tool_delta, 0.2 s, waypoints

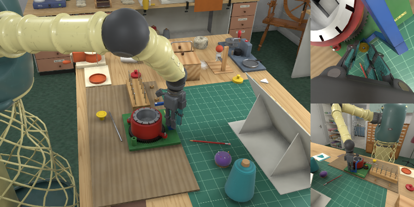R 83 847 1046, 0 100 0, 68 0 74, 25. Base. Camera 919, 0 58 81, 100 0 0

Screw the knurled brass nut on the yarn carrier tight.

R501497501500500524497 B500500500
